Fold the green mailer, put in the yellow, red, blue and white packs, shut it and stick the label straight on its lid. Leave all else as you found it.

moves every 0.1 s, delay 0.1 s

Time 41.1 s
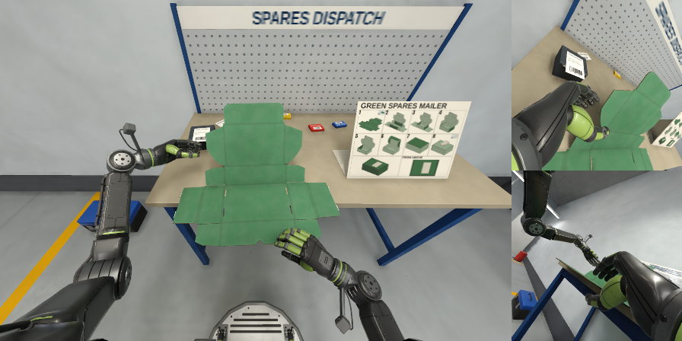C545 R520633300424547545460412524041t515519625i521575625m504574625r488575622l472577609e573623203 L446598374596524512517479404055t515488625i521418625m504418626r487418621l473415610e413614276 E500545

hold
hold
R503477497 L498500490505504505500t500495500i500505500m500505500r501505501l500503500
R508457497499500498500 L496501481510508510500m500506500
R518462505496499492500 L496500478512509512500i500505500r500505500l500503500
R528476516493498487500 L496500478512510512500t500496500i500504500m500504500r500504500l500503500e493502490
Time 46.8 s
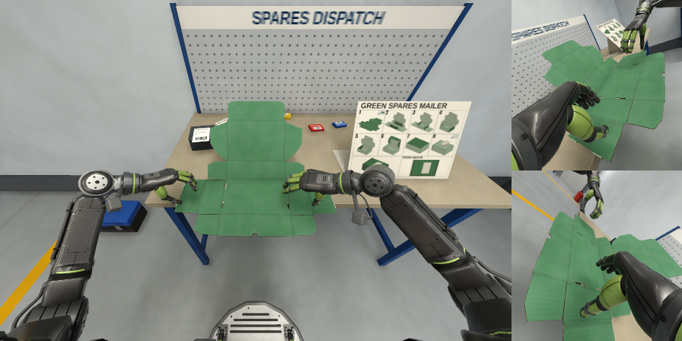C545 R535615337481595526409474531093t515493624i521602626m504600626r487599621l472600605e611602262 L441615338545589505432538437050t515486624i521421625m504421625r488420622l473419610e399615255 E500545

R452497516509494490500 L496491518488490492500
R451505516509493490500 L495491518488489492500
R451509517508493490500 L495491519488489491500
R452510517508493490500e456503529 L496491519488490491500
R453510516509493490500 L496491518488490491500
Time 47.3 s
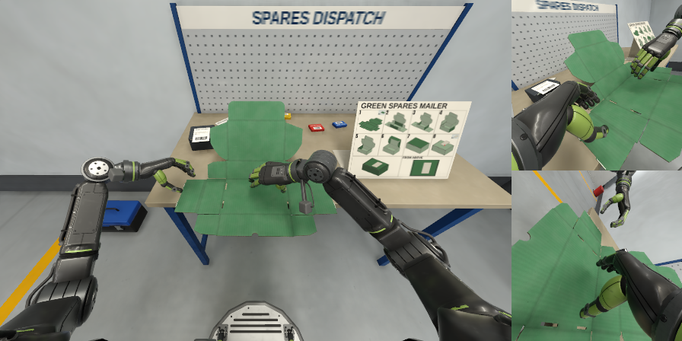C545 R508616347497592538402490516095t515492624i521602626m504602625r487602622l472601604e591604284 L439611349559580494452530418050t515486624i521421625m504421625r488420622l473419610e400612264 E500545

R456511514508494490500 L495491518488490491500
R473513508505496494500 L496491518488490492500
R492515502 L498493518488490492500
R502516499 L501495517488490492500
R503516499 L503497517488490492500
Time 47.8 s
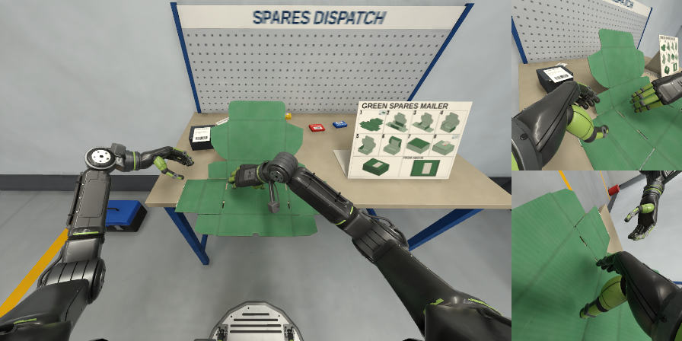C545 R494624353504588546400501508095t515492624i521602626m504602625r487602622l472601604e575604292 L438607359573567489472515405050t515486624i521421625m504421625r488420622l473419610e403609272 E500545

R502516499 L502497518488489491500
R501515499 L501498518488489491500
R500508499 L502498517488490491500
L502498517488490492500
L502499518488490492500
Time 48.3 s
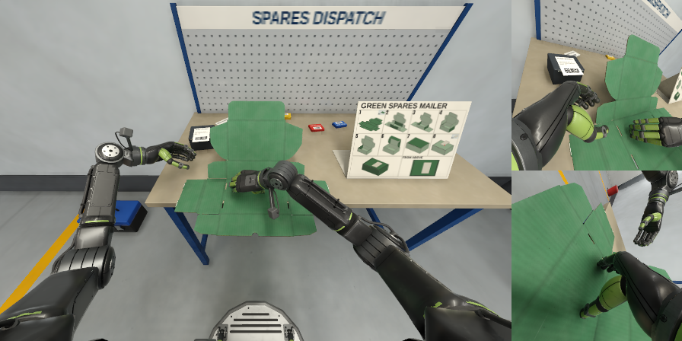C545 R493629353503588547400499508095t515492624i519602625m504602625r487602622l472601604e575607290 L438605369586551491492494400050t515486624i521421625m504421625r488420622l473419610e406606279 E500545

Ri503500500 L502498518488490491500
L502498518488489491500
L502498518488489492500
Ri504499500 L503498517488490492500
L503498517488490491500
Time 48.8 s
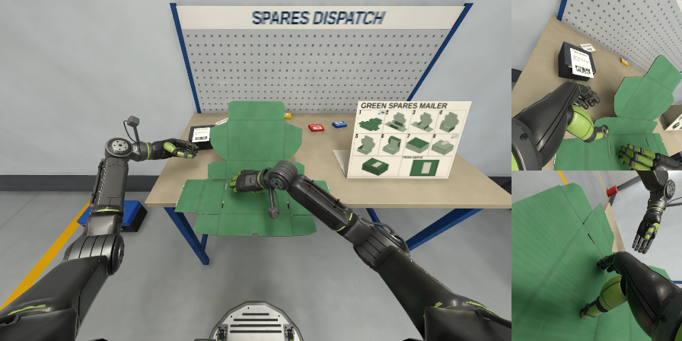C545 R493629353502588547400498508096t515492624i520602625m504602625r487602622l472601604e575607290 L440604381594533499510469406050t515486624i521421625m504421625r488420622l473419610e410603286 E500545

L502498517488490491500
Ri504499501 L502498517488490491500
L504498516488490492500
L509498514489491493500
Rt500501500 L526500507493494495500
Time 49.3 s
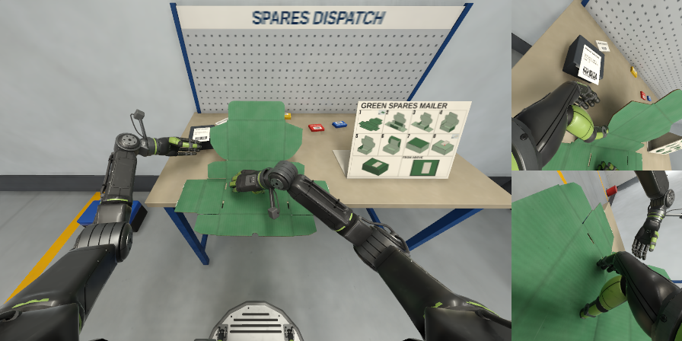C545 R493629353502588547400498508096t515492624i520602625m504602625r487602622l472601604e575607290 L442603391598519511519446418050t515486624i521421625m504421625r488420622l473419610e414600292 E500545

Ri504499500 L544501500t500494500i500506500m500505500r500505500l500504500
R501505498 L545501497i500510500m500510500l500510500
L539499497i500505500m500505500r500505500
L534498499t500496500i500504500m500505500r500505500l500502499
Ri504498501 L531499499t500497500i500502500r500505500l500501499
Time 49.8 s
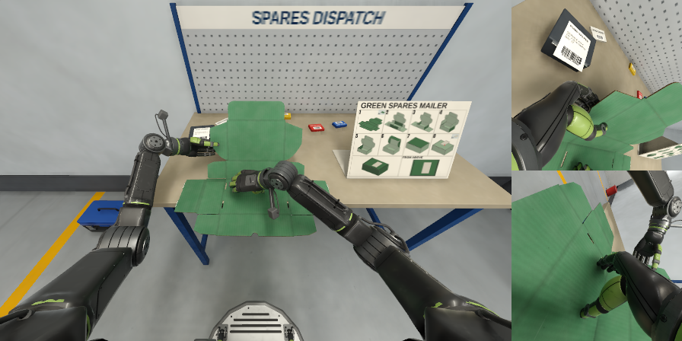C545 R493629353502588547400498508096t515492624i521603625m504602625r487602622l472601604e575607290 L462604391598517513520444420037t515480624i521428625m504428625r488425622l473428610e421605291 E500545

L519499499t500497500m500503500
Rt501501500i504497501 Lt500497500m500501500
L500499499t501483496i500508498m500504499
Rt501503500 L500499499t500496499i500502500m500501500r500506500l499506500
Rt501504501 Lt501484496i500509498m500505499l499507500
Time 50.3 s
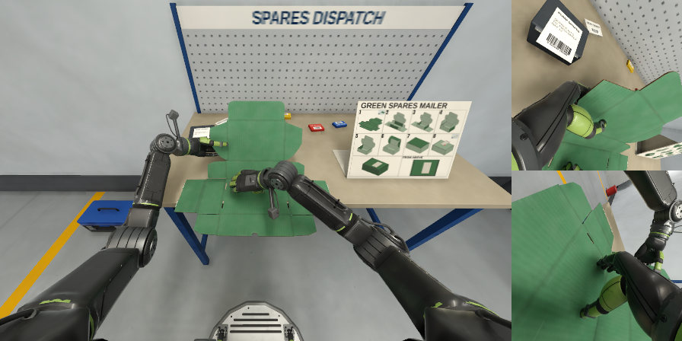C545 R493629353502588547400498508095t515492624i521602625m504602625r487602622l472601604e575607290 L468604391598517513520444420019t516468622i521435624m504432625r488431622l473429609e425606291 E500545

Ri505497501 Lt499503502i500501501m500503501r500506500l500505500
Li500502501m500504501r500506500l500505500
L500499499t499504503i500500502m500503501r500505500l500505500
Lt500499501i500503501m500505500r500506500
Lt500496500i500505500m500506500r500506500l500504500
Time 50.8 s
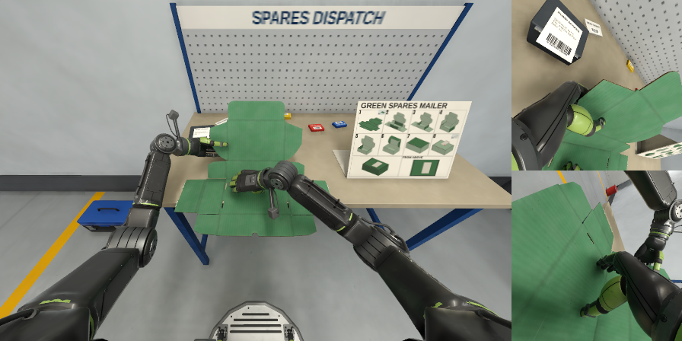C545 R493629353502588547400498509094t515494624i521603625m504602625r487602622l472601604e575607290 L468604391598517512520444420018t515469624i521437626m504437626r488440622l472437609e425606291 E500545

Ri504496502 Lt500495500i500506500m500505500r500506500l500504500
Rt502502501 Lt500495500i500506500m500505500r500506500l500504500
Lt500496500i500506500m500506500r500505499l500504500
Rt502502500 Lt500495500i500507500m500506500l500504500
Lt500500499m500505500r500501499l500504500
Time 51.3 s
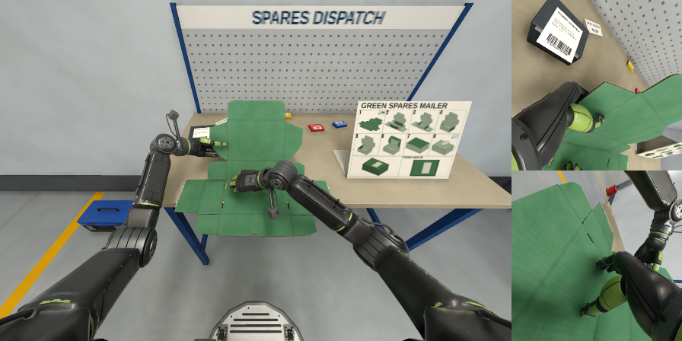C545 R493629353502588547400498509093t515493624i521601626m504602625r487602622l472601604e575607290 L468604391598517512520444420002t515464625i521446626m504446626r487446622l472443609e425606291 E500545

Lt502482493i499510495m500503497r501503499l500504500
Lt505466483i498517491m500507495r501505498l501502500
Lt507456473i498521487m501509493r501506497l501502499
Lt507458475r501507497l501503499
Ri503498500 L500498499500500500500t506459475i496523487m501511494
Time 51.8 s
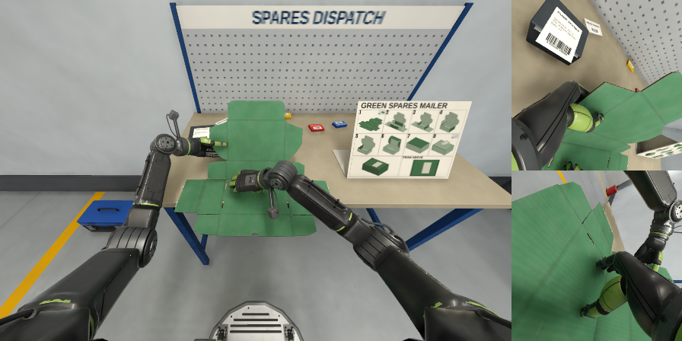C545 R493629353502588547400498509093t515493624i521601626m504602625r487602622l472601604e575607290 L468604390598517512520444420000t515460623i522449625m505448624r488447622l472445609e425606291 E500545

hold
Ri503498500 L500498498501500500500
Ri503498500 L500494491507501502500l502503499
Ri503499499 L500491484513502504500
Rt502503501i503500499 L499491480515503505500
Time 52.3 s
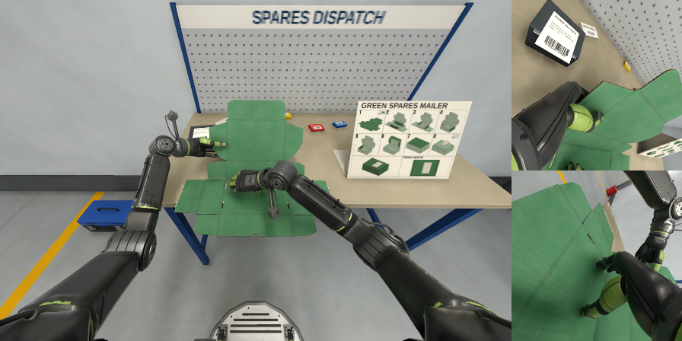C545 R493629353502588547400498508093t515493624i521600626m504602625r487602622l472601604e575607289 L469602387597519513520454413000t515460623i521448625m504448624r488448622l472446609e424609287 E500545

Ri503502498 L499492480515504505500
Ri503503498 L500494480515504506500
Ri503504498 L500496480515504506500
Rt503501500i503502499 L500498480515504506500
L500499479514505507500
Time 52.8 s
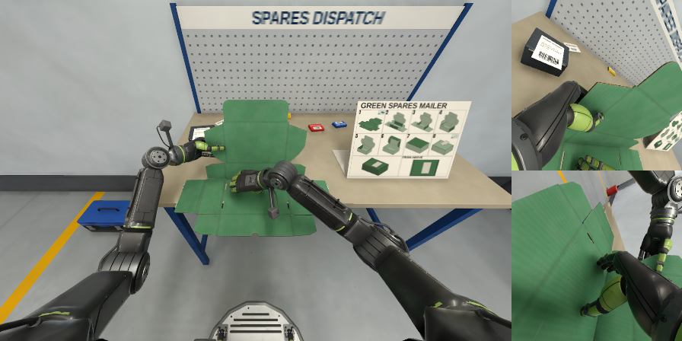C545 R493629353503588547400499508093t515495624i522604624m504602625r487602622l472601604e575607290 L468598378596524513517481403000t516459623i521448625m504448625r488448622l473447609e422615280 E500545

Ri503501500 L500501478514505508500
Ri503500501 L500504478514505508500t505461476r501508496
L500506477514506508500
Ri502499501 L500508476514506508500
L500511475514506508500e497509478
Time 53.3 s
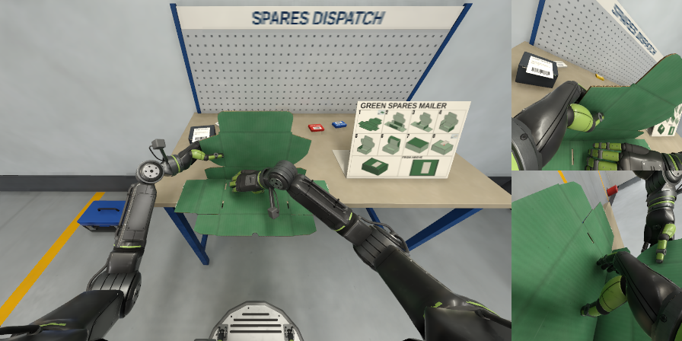C545 R493629354503588547400499508093t515496624i522604625m504602625r487602622l472601604e575607290 L468598367594531512509512401000t516460623i521448625m504448625r488448622l473447609e418620270 E500545

Ri502499501 L499513477512505508500e498508480
Ri502498501 L499511486507503506500
hold
hold
Ri503498501
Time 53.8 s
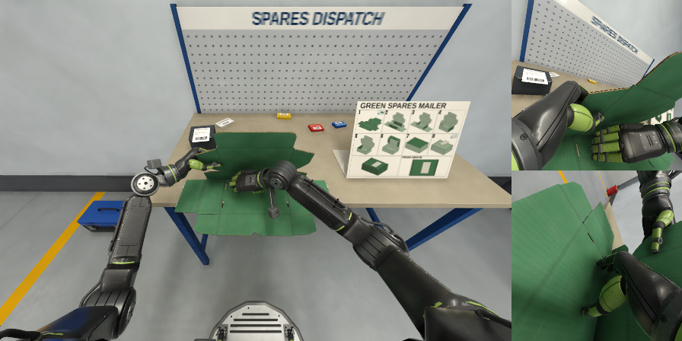C545 R493629354503588547400499508093t515495624i521603625m504602625r487602622l472601604e575607291 L468599359593536512502528404000t516460623i521449625m504447625r488447622l473448609e417623263 E500545

R502503498t502508502i501495500m500494500r500494500l500497502 L499507501
R509493492t501514501i500489500m500488500r500488500l500492504 L497507499t503461476l500501500
R519484485t500513500i500487500m500488500r500488500l500491504 L496507497499500503500
R533485487i500488500m500488500r500488500l500489503 L496507497
R545494491t499508499i500488500m500488500r500488500l501489502
R550499494t500505500i500493500m500494500r500495500
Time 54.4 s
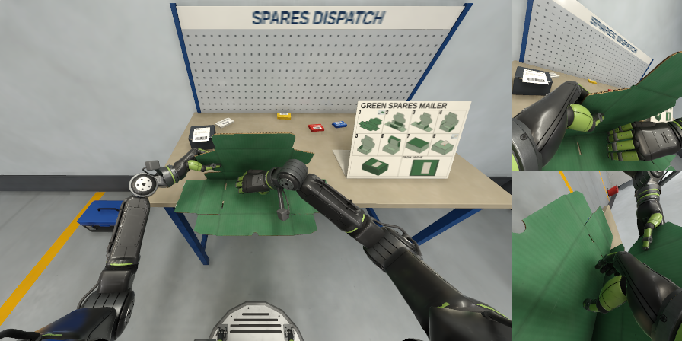C545 R502625349504588547400500508066t515509625i521590625m504589625r487589622l472591608e583606288 L467599358592536512501529404000t516460623i521449625m504447625r488447622l473447609e417623261 E500545

R550499494t500510500i500490500m500491500r500491500l500490500
R550498496498500502500t500511500i500488500m500488500r500488500l500488500
R550498498497501504500t500510500i500488500m500488500r500488500
R550497500496502505500t500503500i500497500m500499500r500495500l500497500
R550496500495502505500t501518495i499491498m500496498r500497500l500498500e528487476 Lt503461477i498523488m500511494r501509495l500503499
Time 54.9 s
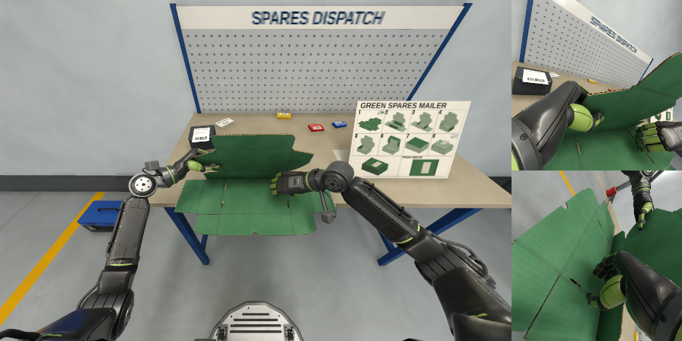C545 R529624347501589545400497509036t515522624i521573625m504572625r487573622l473574609e604601275 L467600358592537512501529404000t516460623i521449625m504447625r488447622l473447609e416623261 E500545

R551496500495502506500t500505499i500496499m500497499
R549497501495502506500t501517495i500489498m500492498r500496500l500496500
R541497503494502507500t499495502i500499501m500497501
R530497506493503509500t500504499i500498500m500499500
R519498509491504511500t502517494i499491497m500496499
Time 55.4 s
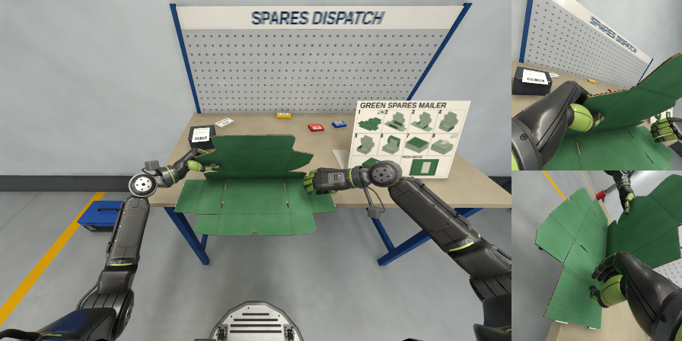C545 R555623347491593537402485513015t516536621i521564624m504566624r487568622l472570609e617593264 L467599358592537512501529404000t516461624i521449625m502448625r487448622l472448609e416623262 E500545

R511498511490504513500t501502500i500498500m500499500
R507499512490504513500t501509498i500494499m500496500
R507499513490504513500t498483506i501508503m500502502
R507499517490504513500t499486504m500502501 Lt502460476i498522488m503511494l502502499
R506499519491504512500
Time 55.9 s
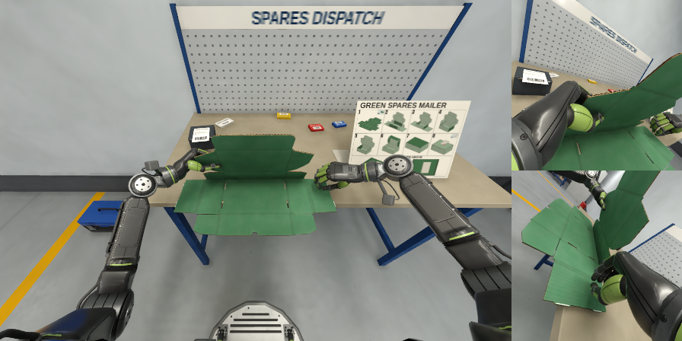C545 R563622353468593520411463526012t516537623i521562624m504565625r487567622l472570609e612596269 L467599358592537512501529404000t516461624i521449625m502448625r487448621l472449609e416623261 E500545

R503505513495503507500
R500512504
R499516499 Li497521488m500510494l500502500
R499515499 L498507499499500502500
R499509500 L498511490505502503500
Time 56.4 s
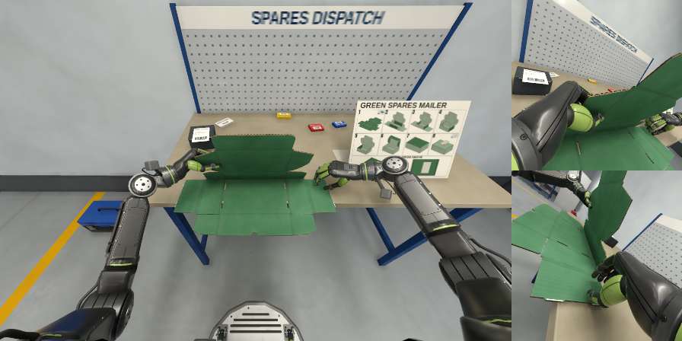C545 R564626357460590515415457531024t515528624i521566625m504567625r487567622l472570609e609598272 L467599358592537512501529404000t516461624i522449625m505448625r487448621l473449609e416623261 E500545

R497508499499500499500 L498515482511504505500
Rt498494501 L498519479514506506500i497521489l501503499
Rt499493501 L497521480514507506500
Rt499492502 L497523481513507506500
Rt499491502 L497525483513507506500
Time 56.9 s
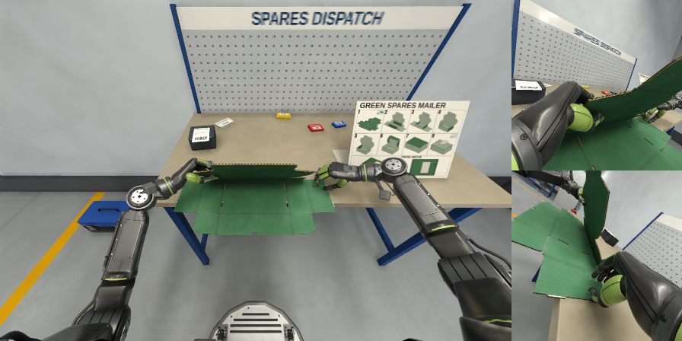C545 R565627357461591515415458532020t515532623i521566625m504567625r487567622l472570609e609598272 L467605349591540512490549414000t516461624i522449625m504448625r487447622l472449609e417626253 E500545

Rt499490502 L497527485513507506500
Rt499489502 L498531486513507506500t502461477m501512494l502505498
Rt499488502 L498536487511508506500t507459474i497523487r501508497l501505498
Rt499488503 L498539488508508505500
Rt499487503 L499534493501506504500
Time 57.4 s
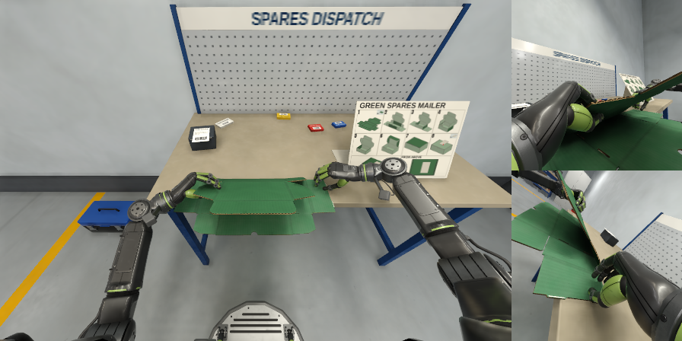C545 R564627358460591515415458532021t515531623i521566625m504567625r487567622l472570609e608598273 L466613341589542516476574437000t514459623i522448625m502444626r487442623l473443611e421628249 E500545

Rt499486503 Lm503517492r502511496l500508498
hold
R498508501t500485502 L500522500489503503500
Lr501511496
Rt500485502 L500518500
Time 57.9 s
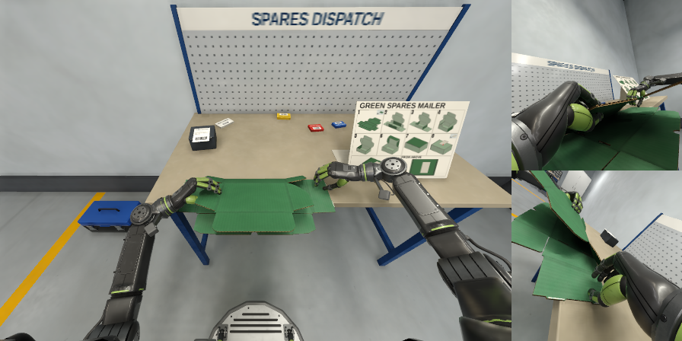C545 R564627358460591515415458532022t514529624i521566625m504567625r487567622l472570609e609598273 L466617340589542518474580446000t515457623i522446626m506442627r488439624l474440611e423629249 E500545

Rt500484502 L500509504484500501500
Rt500484501 L500498508477496499500r500510496l498509498
Rt500483501 L500492513475494499500
L500488516477494498500
L500486519479492497500
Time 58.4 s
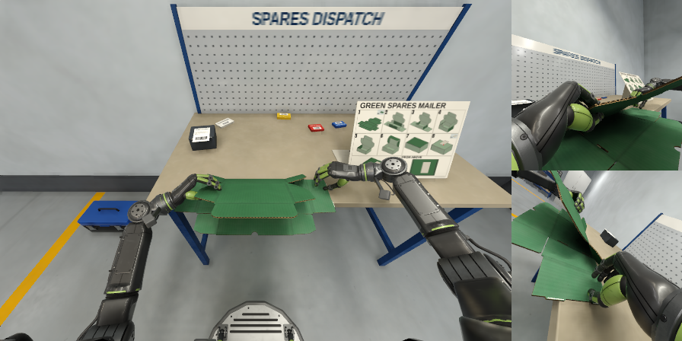C545 R564627358460591515415458532024t515528624i521566625m504567625r487567622l472570609e609598273 L467613341590542513478568430000t516458623i522447626m506443627r488441622l474442610e421628248 E500545

Rt500484502 L500484521480491497500
L499485523480491497500
Rt500484502 L499487524481492496500
Rt499483502 L499489525482492496500m498513493r501505498l501504499
L499490526482492496500
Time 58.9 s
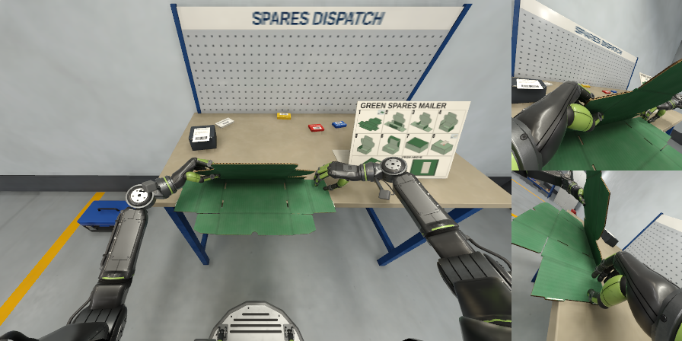C545 R564627358460591515415458532024t515528624i521566625m504567625r487567622l472570609e609598272 L467603352591539512493542410000t516458623i522447625m506445626r488444622l473445610e415624256 E500545

L499493527482492495500
L499496528482492494500t506461474m502513493r500503499l502504499
L500498527482493494500
Rt498483502 L500500527482494494500
L500501526483494493500t505461474i497527485l500502499
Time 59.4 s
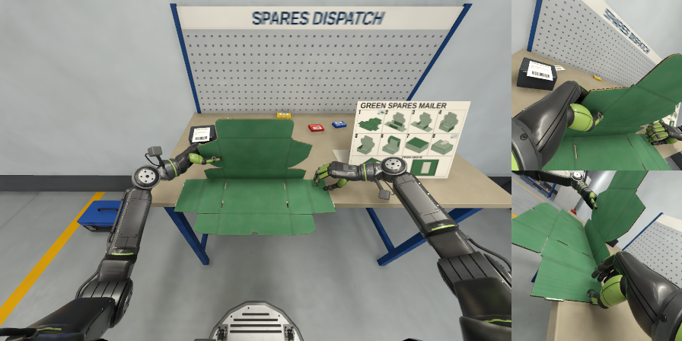C545 R564627358460591515415458532024t516527624i521566625m504567625r487567622l472570609e609598272 L467597367594532512510510401000t516457623i522446626m504446626r488445621l474446610e416618271 E500545

L500502524483494493500t503468482i497522489m501510495l500501499
Rt498483502 L500503520484495494500t501487495i499509497m500504499r500501500l500501500
L500502516487496495500t500501500i500499500m500499500r500499500l500499500
Rt497483502 L501502514488497495500t500503500i500497500m499497500r500497500l500498500
L501501513489497496500t500504500i500495500m500495500r500495500l500497500
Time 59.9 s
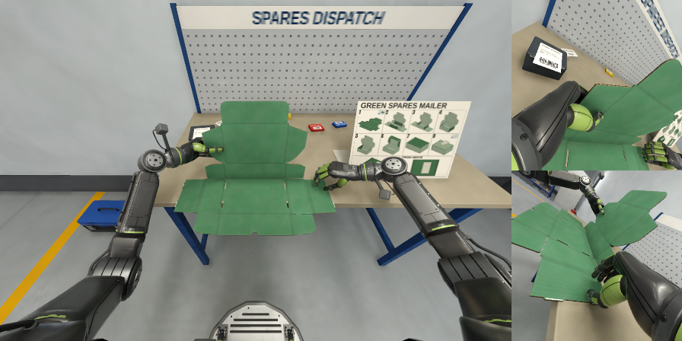C545 R564627357460591515415458532025t516527624i521566625m504567625r487567622l472570609e609598272 L467598377596526513517484403000t516459623i522445626m504445626r488445621l475445610e418615278 E500545

L501500508493498497500t500516500i500485499m500485499r500485500l498483500
Lt500531500i500480499m500480499r500481501l499475499
Rt496483502 Lt499524500i499480499l499479499
Rt496484502 Lt499513500m500488500r500488500l500487499
Ll499495500
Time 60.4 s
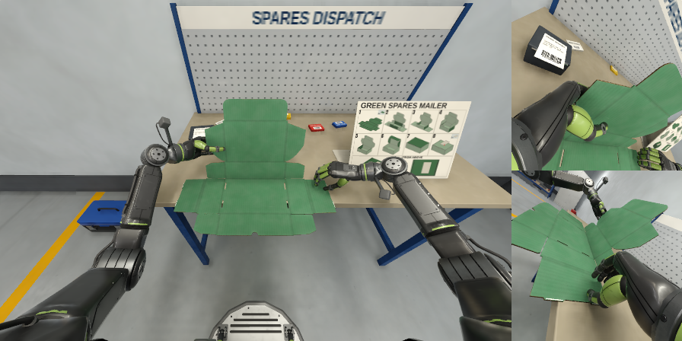C545 R564627357460591515415458532025t516527624i521566625m504567625r487567622l472570609e609598272 L467598380597523512518473406044t516485624i522426625m504426625r488426622l474421610e419613282 E500545

Lt500499501l499498500
L500499500
Rt496483501 L498499500t500501500i500498500m500498500r500498500l499499500
L490500502498499500500
L481501504497499499500t500502500l500499500
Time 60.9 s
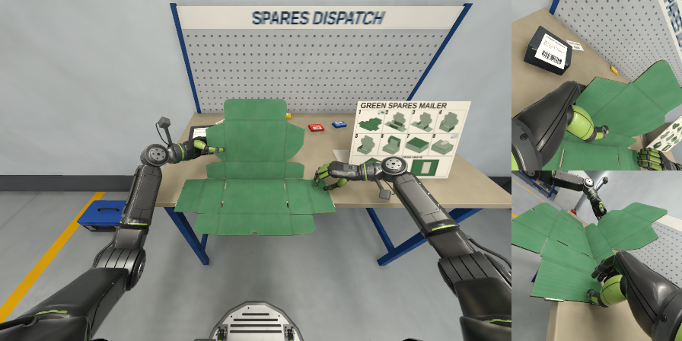C545 R564627357460591515415458532024t516528625i521566625m504567625r487567622l472570609e609598272 L466598381597523513519473406053t515487624i521419625m504419625r488419622l473416609e418612282 E500545

L472500503
R499507497t495477500i500506500m500506500r500506500l500506500 L466500501499500500500
R496495489501500502500t495474500i500508500m500508500r500507500l500507500 L463499500
R493482479502501505500t496473500 L465498496501500500500t500505500i500494500m500494500r500494500l500495500
R487481464504503510500t499480499r500503500 L479497475505501502500t500515500i500485500m500485500r500485500l500490498
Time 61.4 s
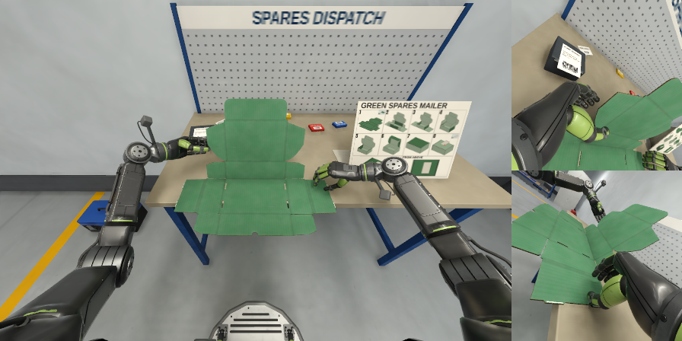C545 R564625355460590515416457532038t512518625i521571626m504571625r487572622l472574609e610598270 L451599382597522513519469407055t515489624i521418625m504418625r488418622l473415609e413609281 E500545

R481486452506504513500t502503500l500501500 L492496455509502504500t500514500
R479491446507503514500t504515500e511509443 L499496453511505505500i500491500l500492497
R478492447507503514500t504517500 L502497464510508506500
R477493450506504514500t502512500 L505500481509510507500
R475495452506504515500 L508501493509513509500
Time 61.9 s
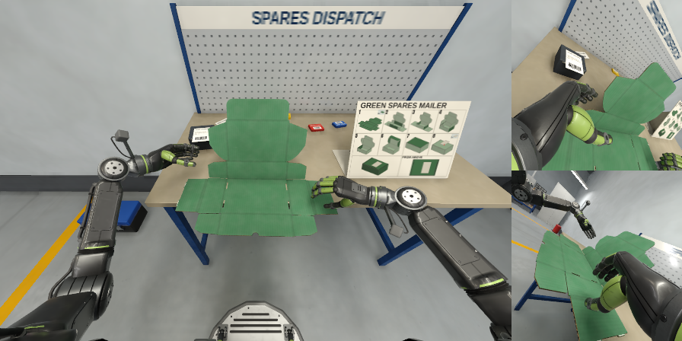C545 R552618330441576529431434531044t514515625i521574626m504575625r487575622l472577609e616603237 L446598363595529509513487402085t515503624i521403625m504404625r488403622l473403606e405615267 E500545

R468498458506503514500 L509500497509514510500
R460500464506503513500t500501500 L508499496509514509500
R456501467506503513500e463523463 L508499495509513509500
R457504469506503513500e459520464 L509500494509513510500
R464514476505503510500 L509500495510513510500
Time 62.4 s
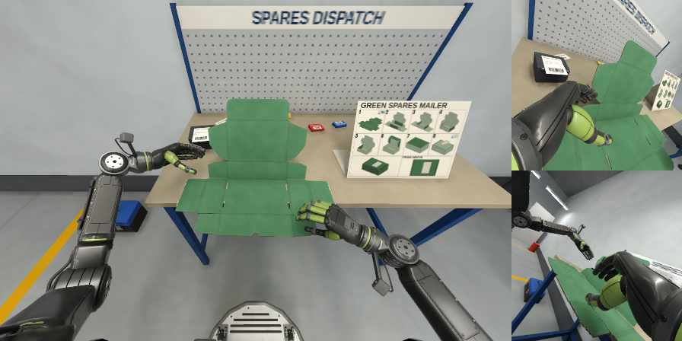C545 R534617311428557540450418527040t515519625i521574626m504575625r487575622l472577609e603613217 L450599360590544493491503400085t515503624i521403625m504403625r488403622l473402606e405612271 E500545

R472526485503502506500 L509500495509513509500
R483535493 L510499495509513509500
R492535499 L510499495509513510500
R498521501 L510500495509513510500
L510499495509513510500
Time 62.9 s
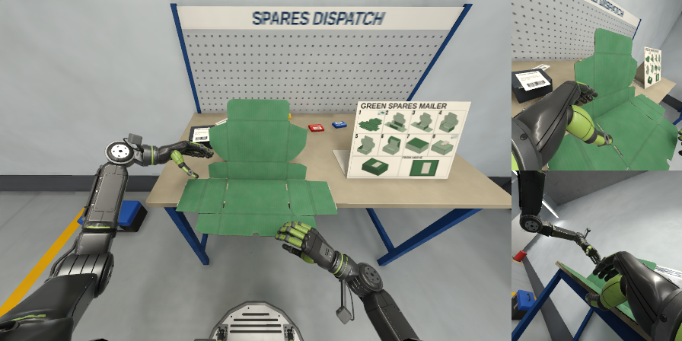C545 R521633304424547545459412524040t515519625i521574626m504575625r487575622l472577609e583622208 L455600357575563480462517409085t515503624i521403625m504403625r488403622l473402606e405607278 E500545

R500500499500500500500 L510499495509513510500
L510499494509513509500
L510500494509513509500
L511500494509513510500
L512502495509513510500
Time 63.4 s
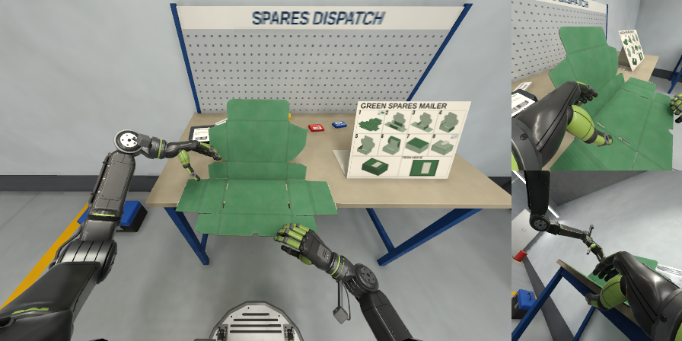C545 R520633304424547545459412524040t515519625i521574626m504575625r487575622l472577609e583622208 L459601355558578476439522424085t515503624i521403625m504403625r488403622l473402606e406603283 E500545

L514505497509514509500
L515508498509513509500
L516510499509513510500
L517511499509513510500
L516510499510513509500
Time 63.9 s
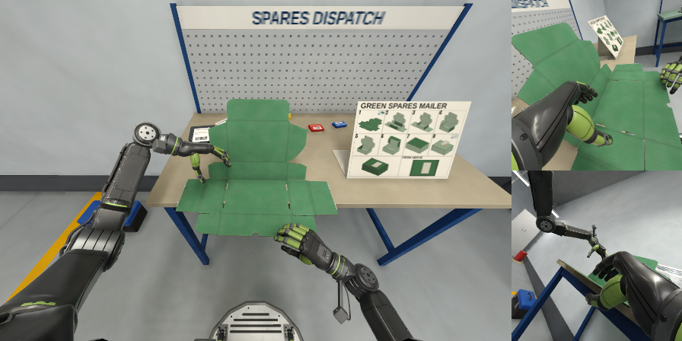C545 R520633304424547545459412524040t515519625i521574626m504575625r487575622l472577609e583622208 L466605353536591478418519446085t515503624i521403625m504403625r488403622l473402606e410600289 E500545

L517510498510513509500
L516511498509513510500
L516511498509513510500
L516510498509513509500
L516511498509513509500
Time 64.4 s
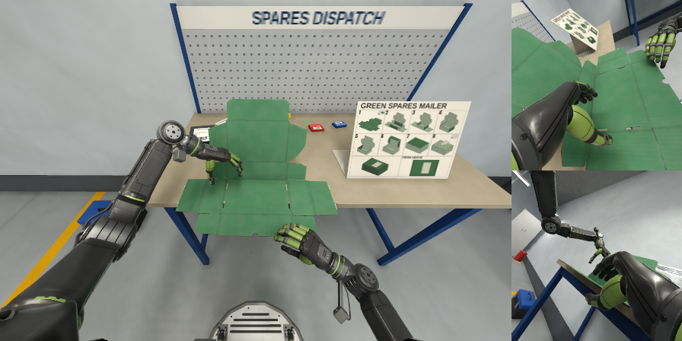C545 R520633304424547545459412524040t515519625i521574626m504575625r487575622l472577609e583622208 L475613354512599490404509474085t515503624i521403625m504403625r488403622l473402606e416598295 E500545

L515514498509512509500
L511525500506508506500
L506535502503505503500
R500499499 L501531501
L500520500501500500500
